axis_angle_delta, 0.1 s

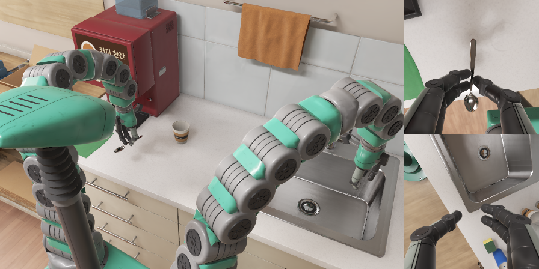R 548 -459 1170, 16 -4 -99, 96 -24 17, 32, tips 0 -25 146, 12 24 146, -12 24 146. L 460 343 1002, 0 0 -100, -13 -99 0, 2, tips 0 10 146, 12 -9 147, -12 -8 147. Camera -336 -496 1950, 65 42 -63, 55 -84 1

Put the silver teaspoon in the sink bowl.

right position: 0.0 0.0 0.0; gripper: 3.1; thumb: 0.0 0.0 0.0; index: 0.0 0.0 0.0; middle: 0.0 0.0 0.0
left position: 0.0 0.0 0.9; rotation: 0.10 0.99 -0.08 0.3; gripper: 0.0; thumb: 0.0 -0.7 -0.3; index: 0.0 0.5 -0.2; middle: 0.0 0.6 -0.2
